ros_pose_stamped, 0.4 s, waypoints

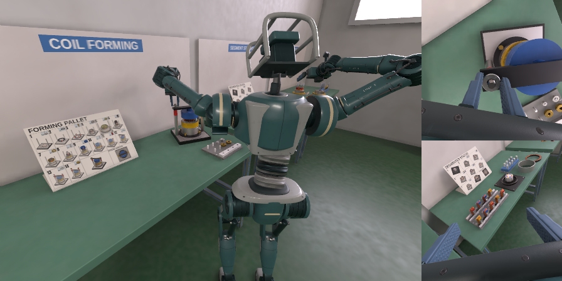R 403 -321 444, 89 0 -47, 1 -100 0, 110. L 535 480 251, 18 1 -98, 7 -100 0, 29. Base. Camera -742 275 599, 90 -3 -43, -2 -100 2
right_pose: {position: {x: 0.4026, y: -0.3208, z: 0.4444}, orientation: {x: -0.856, y: -0.003, z: -0.517, w: 0.001}}
right_gripper: {position: 0.1100}
left_pose: {position: {x: 0.5348, y: 0.4798, z: 0.2512}, orientation: {x: -0.995, y: -0.034, z: -0.092, w: 0.002}}
left_gripper: {position: 0.0288}
base: {forward: 0.0000, left: 0.0000, turn_left: 0.000}

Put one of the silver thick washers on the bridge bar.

right_pose: {position: {x: 0.4025, y: -0.3210, z: 0.4441}, orientation: {x: -0.856, y: -0.003, z: -0.517, w: -0.001}}
left_pose: {position: {x: 0.5345, y: 0.4800, z: 0.2406}, orientation: {x: -0.995, y: -0.035, z: -0.091, w: 0.000}}
left_gripper: {position: 0.0000}
base: {forward: 0.0002, left: -0.0002, turn_left: 0.000}
